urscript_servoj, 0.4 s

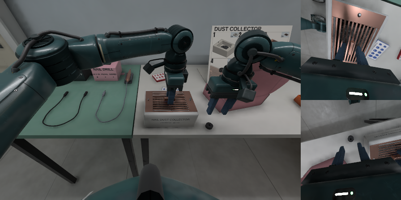R joints 93 57 -80 117 -83 100 -119, 395 -227 96, -1 0 -100, 0 100 0, 40. L joints 99 -1 -91 71 99 -92 -17, 466 -75 93, 0 0 -100, 100 1 0, 32. Torso joints 244. Base. Head 0 42. Camera 113 0 399, 74 0 -67, 0 -100 0
servoj([1.6167, 0.9875, -1.4046, 2.0430, -1.4438, 1.7426, -2.0702]) # right
rq_move(163) # right
servoj([1.7321, -0.0160, -1.5898, 1.2450, 1.7284, -1.6018, -0.3021]) # left
rq_move(180) # left
set_torso([0.244])
set_base([0.000, 0.000, 0.0000])
set_head([-0.0003, 0.7341])

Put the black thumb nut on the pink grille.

servoj([1.5965, 0.9934, -1.4139, 2.0540, -1.4646, 1.7235, -2.0604]) # right
servoj([1.7479, -0.0169, -1.5750, 1.2407, 1.7389, -1.6211, -0.3024]) # left
set_base([0.000, 0.000, -0.0001])
set_head([0.0009, 0.7343])
